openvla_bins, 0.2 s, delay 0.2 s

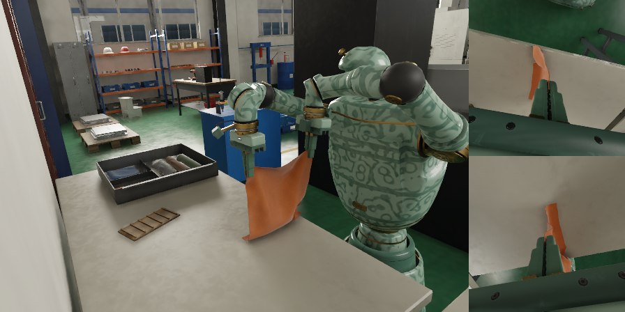R 43 48 893, 7 95 32, -53 -23 82, 2. L 246 -7 1012, -5 97 25, 53 24 -81, 2. Base. Camera 570, -7 -94 -32

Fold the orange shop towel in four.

137 140 119 127 129 126 0 136 140 119 126 127 126 0 128 128 128
